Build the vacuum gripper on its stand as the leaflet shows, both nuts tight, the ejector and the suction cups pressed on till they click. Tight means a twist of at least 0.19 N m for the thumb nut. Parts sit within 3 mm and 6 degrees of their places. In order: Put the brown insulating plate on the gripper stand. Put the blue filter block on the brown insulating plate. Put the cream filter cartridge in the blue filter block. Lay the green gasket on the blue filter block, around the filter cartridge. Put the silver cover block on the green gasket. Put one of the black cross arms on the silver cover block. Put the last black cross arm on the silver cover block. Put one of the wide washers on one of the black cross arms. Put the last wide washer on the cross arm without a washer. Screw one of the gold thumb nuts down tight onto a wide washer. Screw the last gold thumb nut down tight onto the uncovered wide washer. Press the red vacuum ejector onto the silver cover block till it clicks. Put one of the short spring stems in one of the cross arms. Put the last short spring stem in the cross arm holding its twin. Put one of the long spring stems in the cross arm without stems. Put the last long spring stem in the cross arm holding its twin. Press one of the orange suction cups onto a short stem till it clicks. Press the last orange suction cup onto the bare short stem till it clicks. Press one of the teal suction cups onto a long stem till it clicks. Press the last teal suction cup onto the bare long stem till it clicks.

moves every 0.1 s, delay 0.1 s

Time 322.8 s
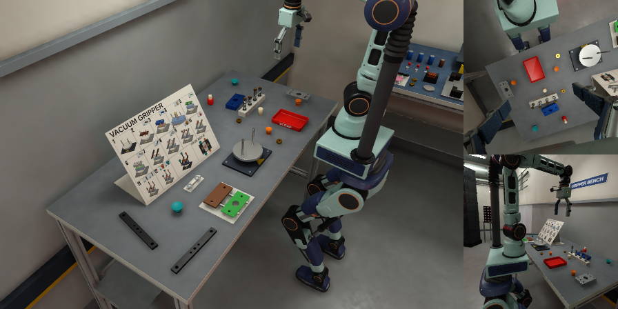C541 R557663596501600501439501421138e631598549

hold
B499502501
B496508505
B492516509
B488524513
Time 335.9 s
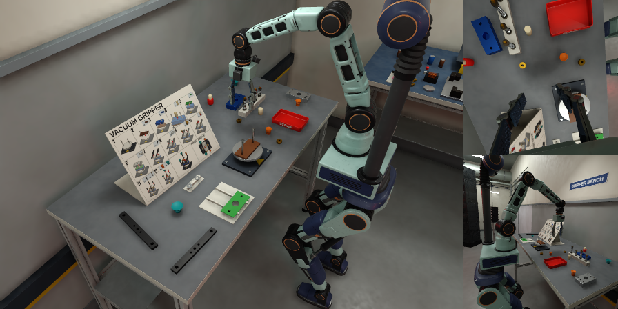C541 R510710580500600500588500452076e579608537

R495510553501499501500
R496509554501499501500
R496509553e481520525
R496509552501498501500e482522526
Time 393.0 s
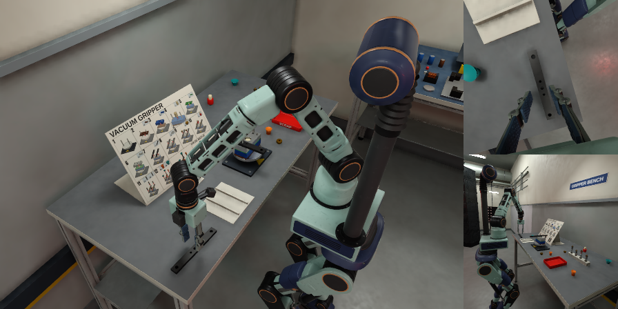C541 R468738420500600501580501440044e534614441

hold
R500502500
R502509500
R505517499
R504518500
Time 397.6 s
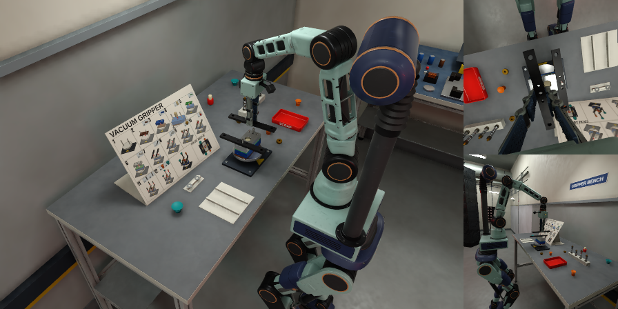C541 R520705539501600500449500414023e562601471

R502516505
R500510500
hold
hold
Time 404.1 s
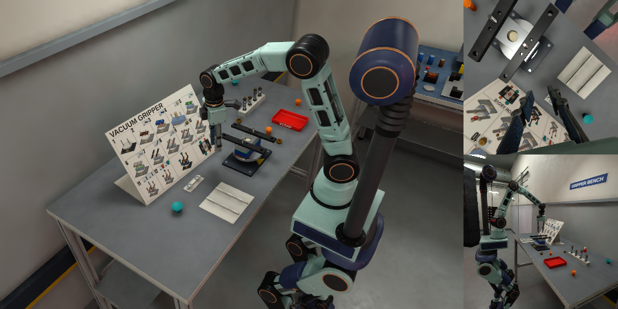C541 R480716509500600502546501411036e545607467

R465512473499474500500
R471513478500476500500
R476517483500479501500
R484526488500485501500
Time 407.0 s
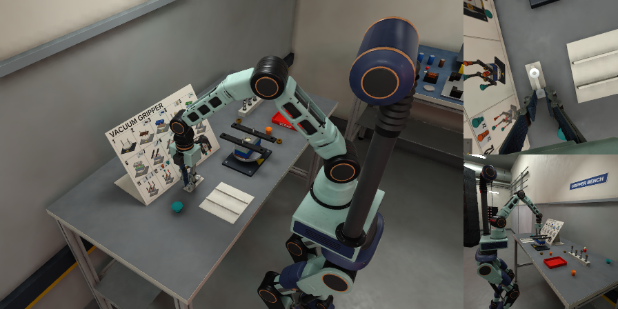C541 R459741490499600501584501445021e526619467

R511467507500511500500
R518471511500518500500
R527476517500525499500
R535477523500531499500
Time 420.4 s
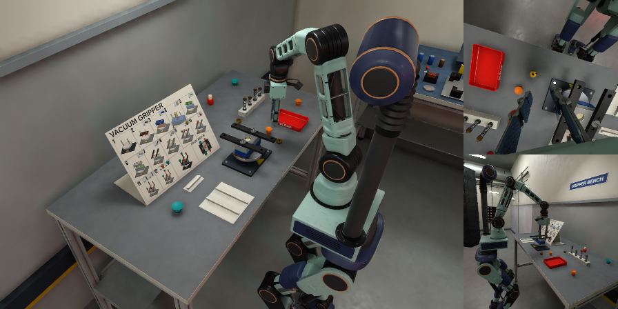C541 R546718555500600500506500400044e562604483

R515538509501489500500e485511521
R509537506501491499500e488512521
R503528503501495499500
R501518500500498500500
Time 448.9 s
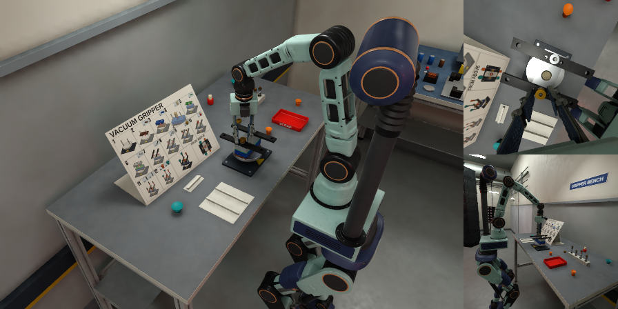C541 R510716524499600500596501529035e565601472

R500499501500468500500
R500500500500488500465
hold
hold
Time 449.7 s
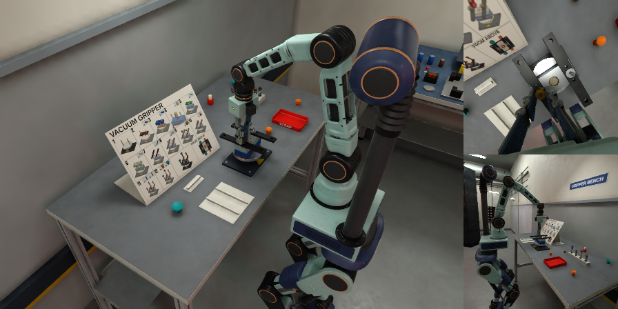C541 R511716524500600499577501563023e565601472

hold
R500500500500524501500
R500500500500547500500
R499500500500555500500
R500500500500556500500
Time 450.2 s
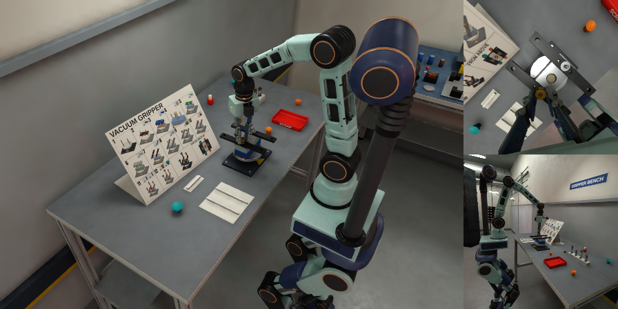C541 R511716524499600500597501523023e565601472

R499500500500556500500
R499500500500557500500
R500500500500556500500
R500500499500555500500
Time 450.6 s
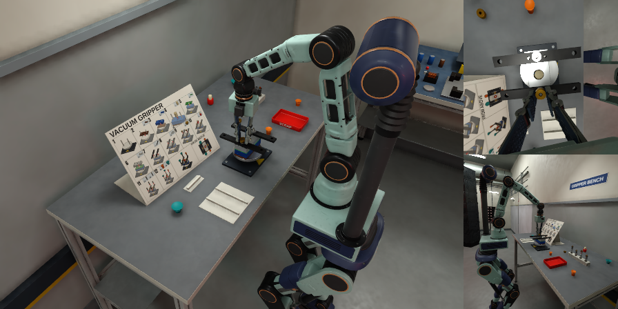C541 R510716523499600501581501442023e564601471

R500500499500556500500
R500500499500556500500e495500495
R500500500500557500500
R500500500500556500500
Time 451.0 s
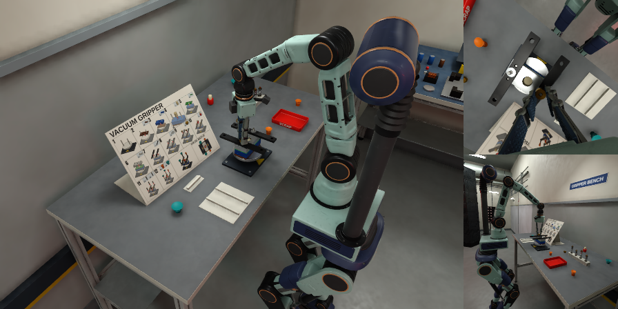C541 R510716523500600501510501401023e562601469

R500501500500555500500
R500501500500556500500
R500501499500556500500
R500501499500556500500
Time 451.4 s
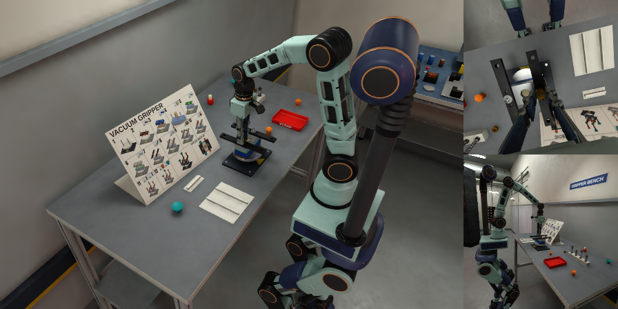C541 R510716524501600501432501427023e561601468

R500501499500556500500
R500501499500556500500
R500501499500555500500
R500501499500556500500
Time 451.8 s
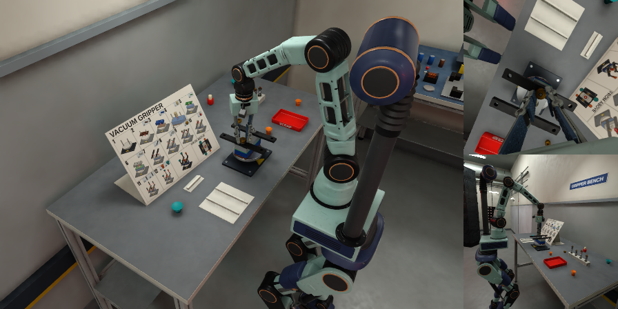C541 R510716524501600500400501503023e560601467

R500501499500556500500
R500500500500556500500e494502494
R500500500500556500500
R500500500500553500500
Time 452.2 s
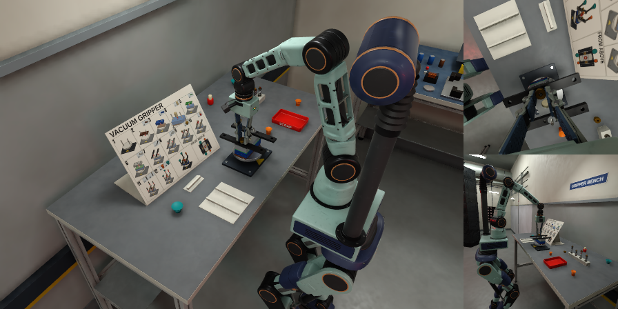C541 R510716524501600499435501576023e558602465

R500500500500534500500
hold
R500500500500503500500
hold
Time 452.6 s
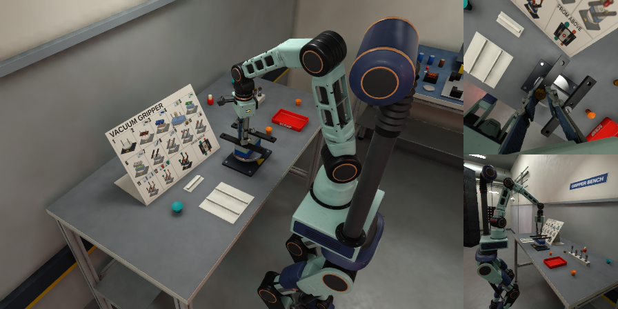C541 R510716524500600499469501595025e557602464

R500500500500501500515
R500500500500501500513
hold
hold
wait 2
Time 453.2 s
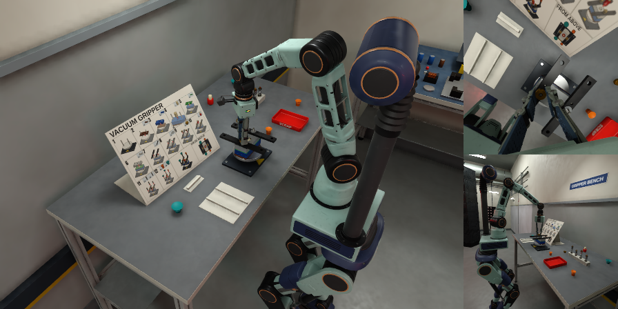C541 R510716524500600499470501595029e557602464

hold
hold
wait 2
R500488500500498500500
R500477502500496500506
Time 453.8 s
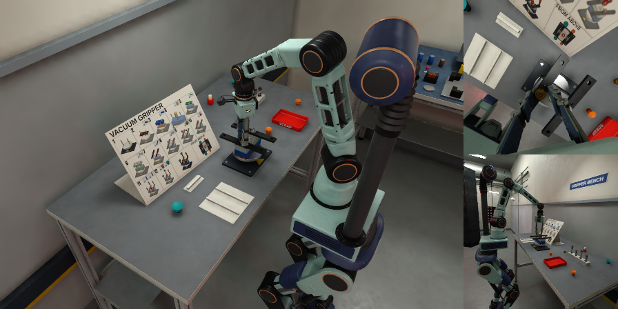C541 R510715524500600499470501595038e558602464

R500476509500492500500
R500484517500487500500
R499494524500478500500
R500502529500471500500
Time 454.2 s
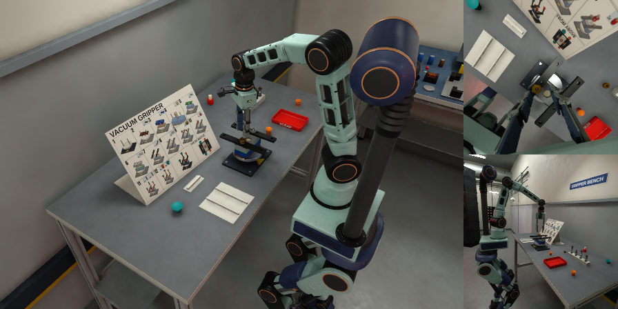C541 R510706530500600499455501589044e558602466

R499507535500467500500
R499509540500466500500
R498511544500465500500
R498511544500466500500
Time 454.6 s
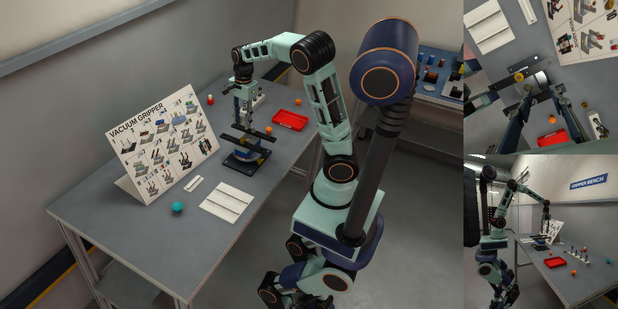C541 R510710545501600499418502557044e548607476

R498510543501466501500
R498510542501465501500
R498510541501465501500
R497510541501466501500
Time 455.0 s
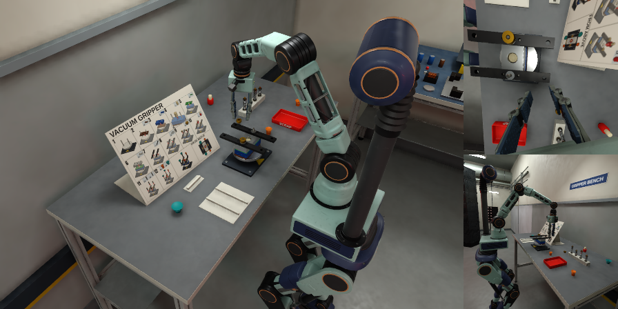C541 R509714564501600499400501508044e542615491

R497510543501465501500
R497511542501465500500
R498510539501466500500
R499510534501467501500
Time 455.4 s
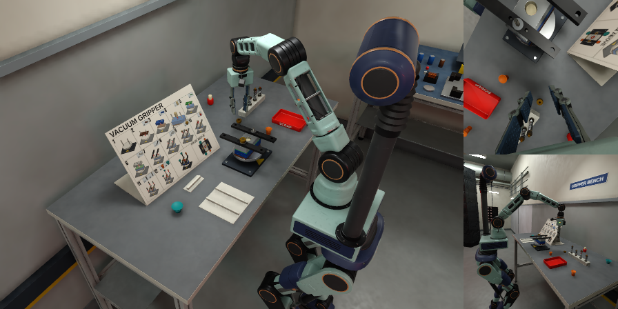C541 R508719582502600499410501456044e540625506

R500512530501469501500
R500517526501473500500
R499526520501479500500
R499533515501486501500
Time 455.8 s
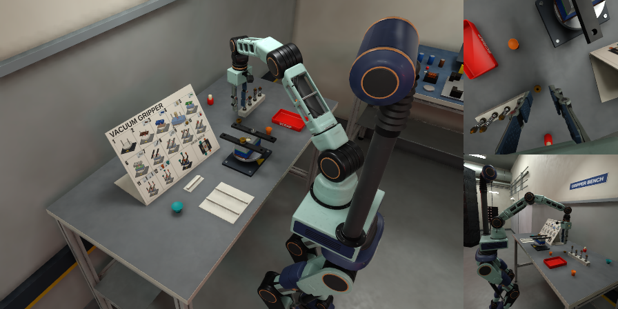C541 R508725594501600500437501422044e541635517

R499530509501492501500
R500519503501496500500e495507503
R500510499e495503500
hold
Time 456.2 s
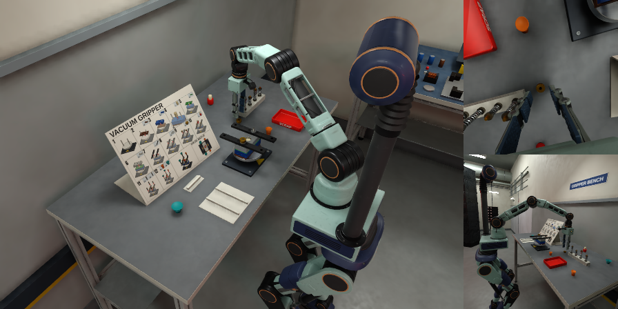C541 R508737597501600500447501415044e540640520

R500500500
hold
R500501500
R501510500
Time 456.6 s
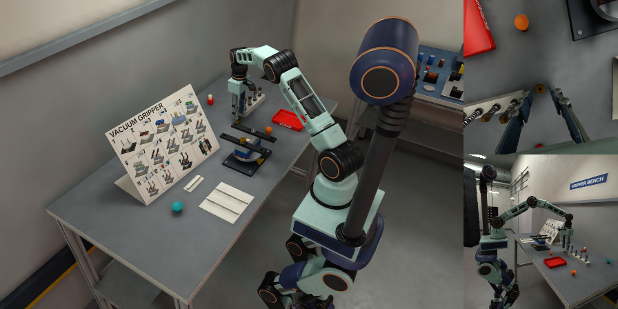C541 R507737597501600501447501415044e540640520

R501519500
R501521501
R501516501
R500508500
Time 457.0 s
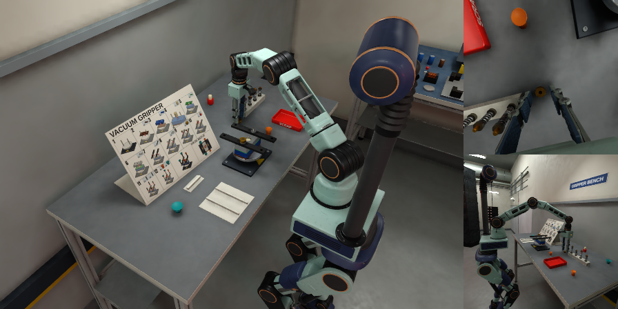C541 R508744598501600501446501416044e539643522

hold
R500500500
R501500500500500500460
R500500500500500500460
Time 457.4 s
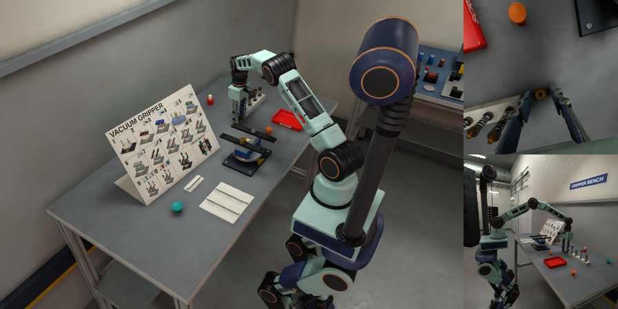C541 R508745597501600501446501416044e539643522

R500500500500500500460
R500500500500500500462
hold
hold
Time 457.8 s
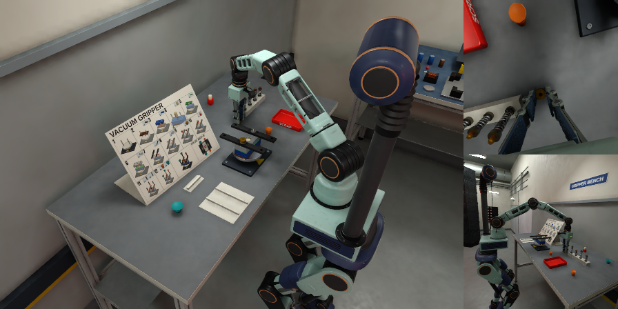C541 R508745597501600501446501416024e539643522

hold
hold
R500488498500497500500
R501477495500492500500
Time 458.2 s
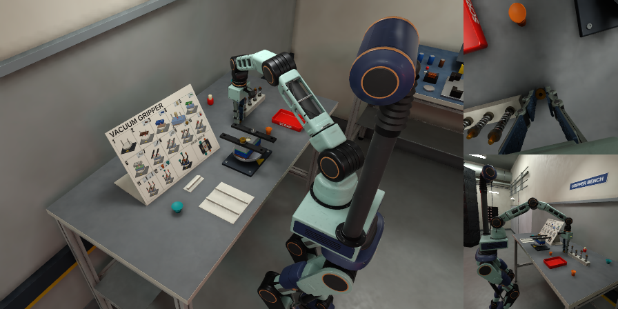C541 R508745597501600501447501415023e539642521

R502472490500484500500
R503476485499478500500
R505479479499472500500
R507482475500469500500
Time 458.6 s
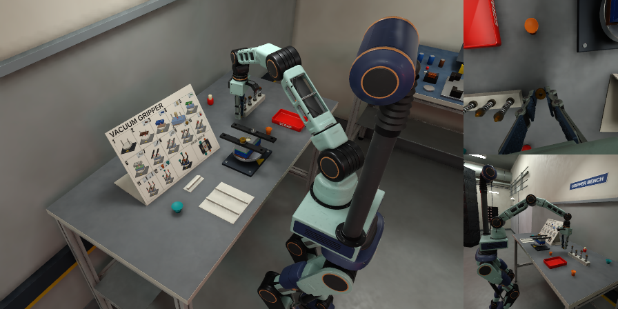C541 R509734592500600501471501404023e543632516

R507482472500467500500
R507481470499466499500
R508481469499466499500
R508481470499467500500
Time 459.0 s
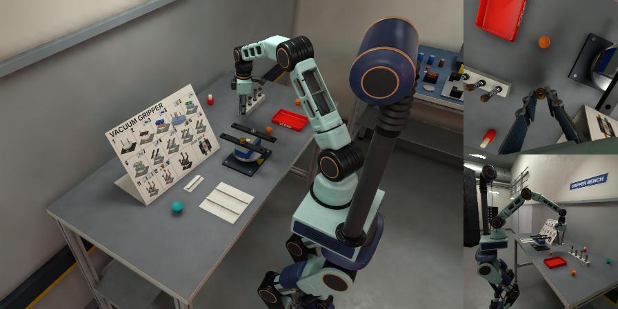C541 R512726580500600502522502402023e551619507

R508481470499466500500
R507480470500466499500
R507480470500466499500
R507481470499467500500
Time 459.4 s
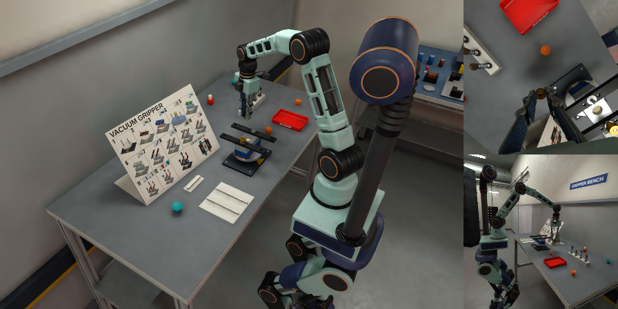C541 R516717566499600502567502426023e559610497

R507482471499467500500
R508481472499467499500
R508480471499467499500
R507481471499467500500
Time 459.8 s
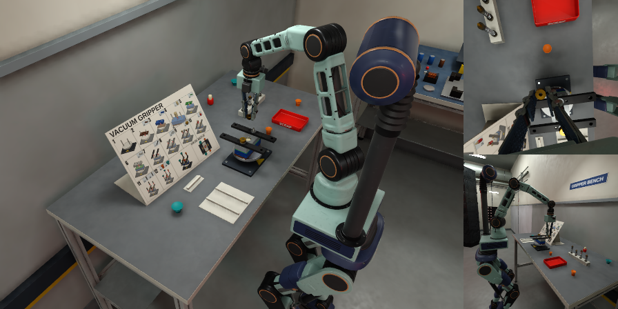C541 R519709553499600501595501469023e567604486

R505486477499468500500
R504492484500471500500
R503501487500478500500
R503508487499485500500
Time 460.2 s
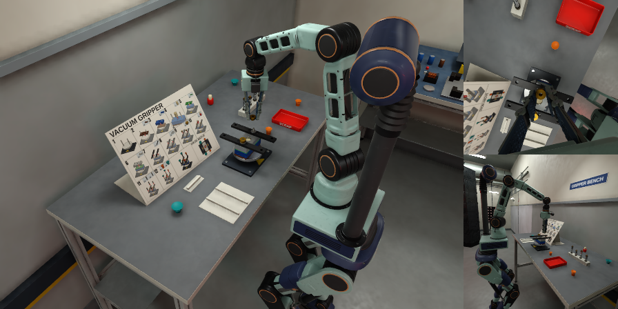C541 R521704544499600501599501513023e571601479

R502514492499491499500
R501515497500495500500
R500510499500497500500
hold
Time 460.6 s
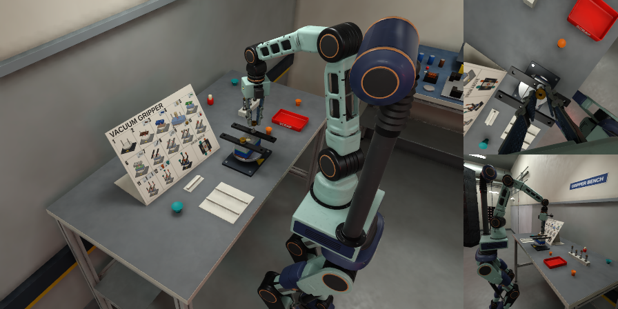C541 R522710541499600500596501526023e571601480

hold
hold
R499502501
R499504502
R499505501
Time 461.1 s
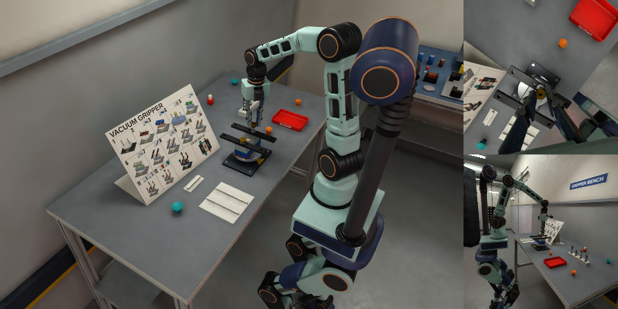C541 R522710541499600500596501527023e571601481

R500505500
R500506500
R500506500
hold
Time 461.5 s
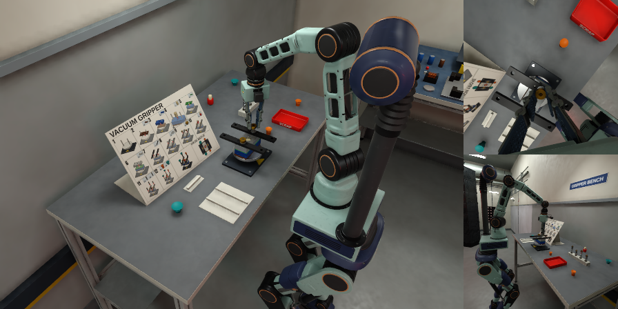C541 R522713542499600500596501527023e570602482

R500501500
hold
hold
R500503500
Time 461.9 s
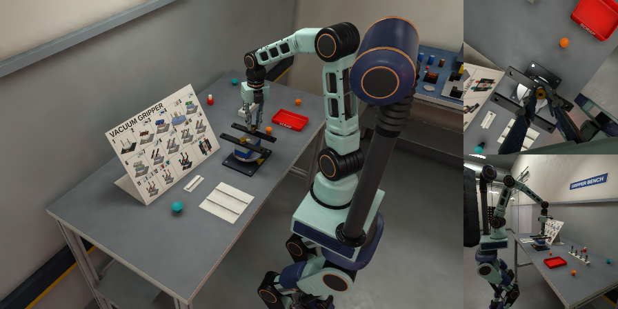C541 R522713542499600500596501527023e570602482

R500505500
hold
R499501500
hold
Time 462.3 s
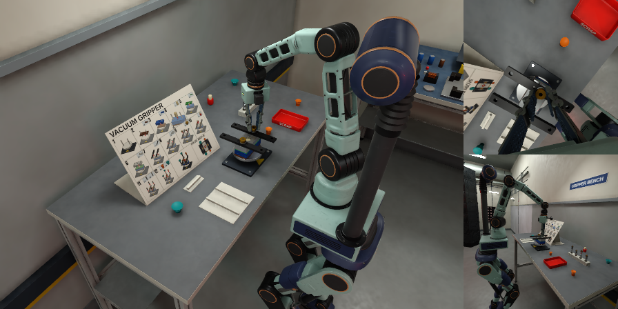C541 R522714542499600500596501527023e570602482

hold
R499501500500517500500
R499501500500535500500
R499501500500547500500
R500501500500555500500
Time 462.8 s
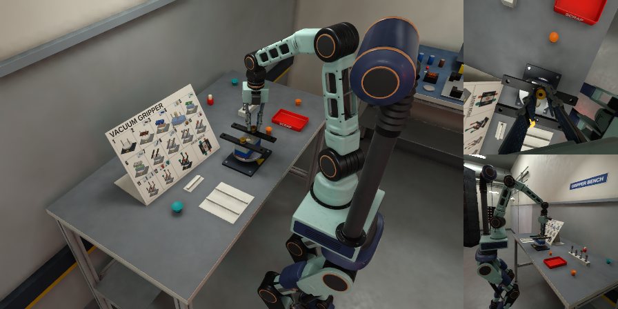C541 R522714541499600500598501482023e569602481

R500501501500557500500
R500501501500558500500
R500501501500558500500
R500501501500559500500
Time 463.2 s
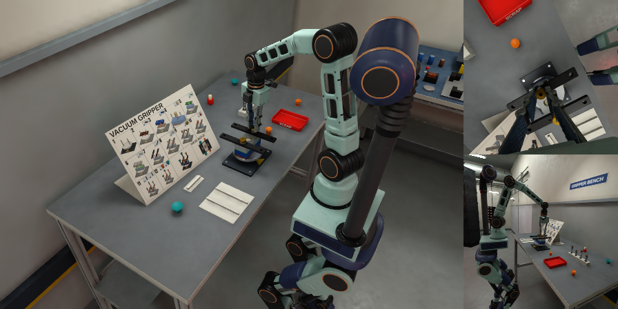C541 R522715541500600501549501413023e568602480

R500501500500558500500
R500501500500559500500
R500501500500558500500
R500501501500558500500
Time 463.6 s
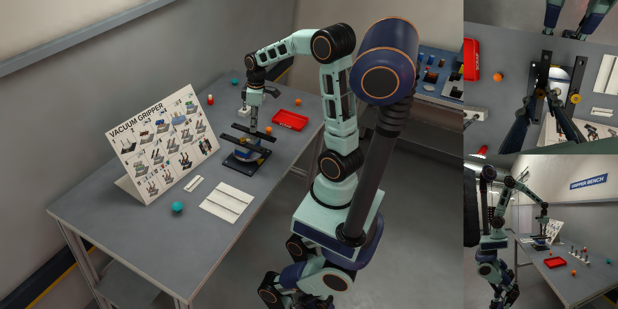C541 R521715541501600501464501407023e566602479

R500501501500558500500
R500501500500559500500
R500500500500557500500
R500500500500558500500
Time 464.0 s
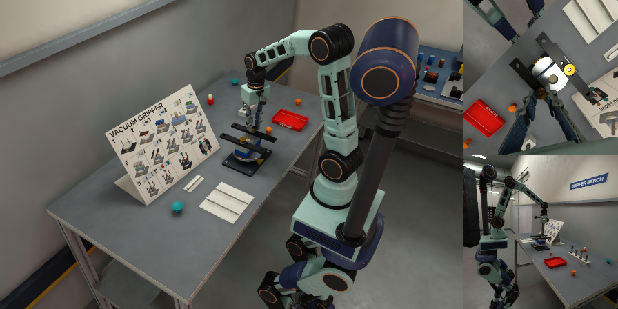C541 R521715541501600500405501468023e565602478

R500500500500558500500
R500500500500558500500
R500500500500558500500
R500500500500559500500
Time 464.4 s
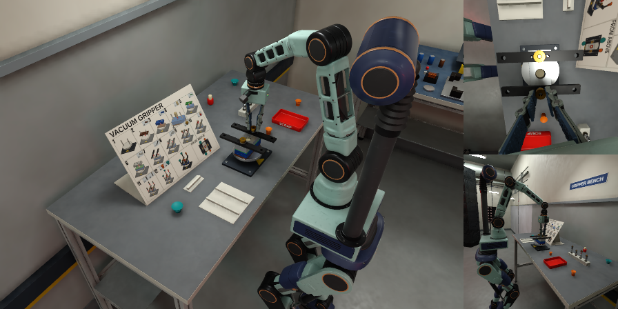C541 R521715542501600499415501553023e563602477

R500500500500559500500
R500500501500559500500
R500500501500559500500
R500500501500558500500
